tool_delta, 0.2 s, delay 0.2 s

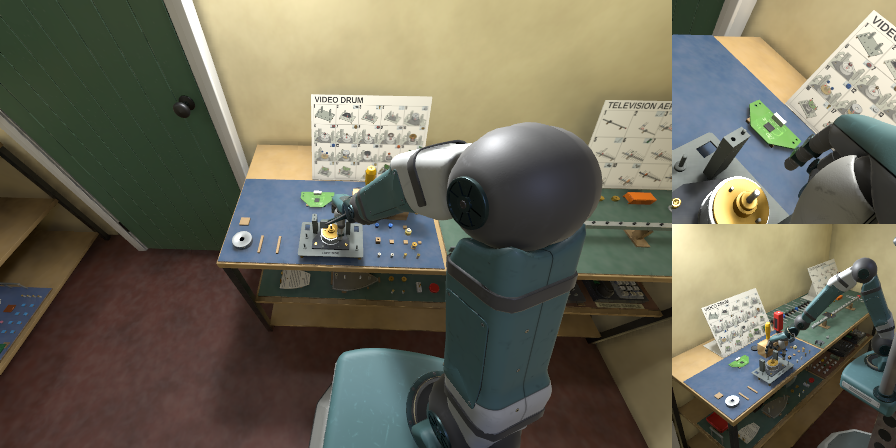R 3 626 477, -13 99 0, -18 -3 98, 58, tips 15 -2 125, 15 97 126, 6 44 74. Base. Head 10 53. Camera 729, 0 80 60, 100 0 0

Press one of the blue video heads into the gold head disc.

R458493462495502513473t500520500i500481500m500500500 E499500
